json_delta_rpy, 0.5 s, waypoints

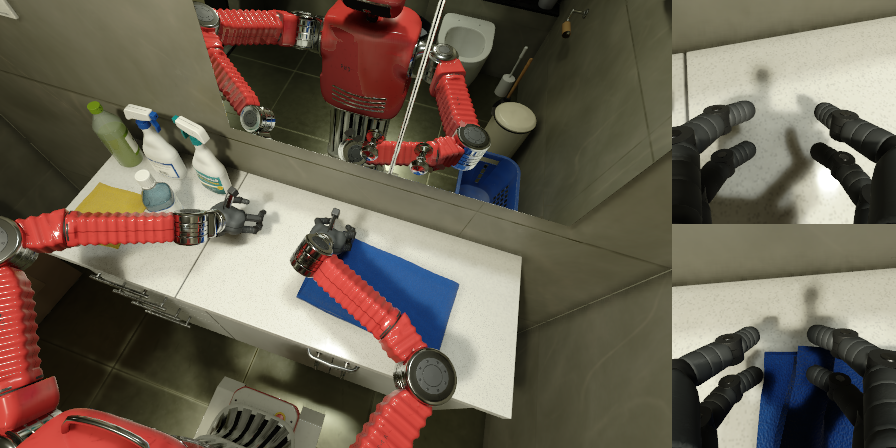R 707 -103 71, 71 -5 -71, -7 -100 0, 36, tips 18 -26 146, 18 26 147, -18 26 146, -18 -26 147. L 680 147 66, 69 -18 -70, -26 -97 0, 45, tips 19 31 147, 18 -30 147, -18 -31 146, -18 31 146. Camera 257 -206 922, 48 11 -87, 32 -95 5

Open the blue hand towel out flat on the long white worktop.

{"right": {"position": {"x": -1.0, "y": -19.5, "z": 8.5}, "rotation": {"roll": 0.0, "pitch": 0.1, "yaw": 0.0}, "thumb": {"thumb_x": 0.0, "thumb_y": 0.5, "thumb_z": 0.0}, "index": {"index_x": 0.0, "index_y": -0.4, "index_z": -0.1}, "middle": {"middle_x": 0.0, "middle_y": -0.4, "middle_z": 0.2}, "ring": {"ring_x": 0.0, "ring_y": 0.3, "ring_z": -0.1}}, "left": {"position": {"x": 0.1, "y": -0.1, "z": -0.1}, "grip": 0.36, "thumb": {"thumb_x": 0.0, "thumb_y": -0.4, "thumb_z": 0.0}, "index": {"index_x": 0.0, "index_y": 0.3, "index_z": 0.0}, "middle": {"middle_x": 0.0, "middle_y": -0.2, "middle_z": 0.0}, "ring": {"ring_x": 0.0, "ring_y": -0.4, "ring_z": -0.1}}}
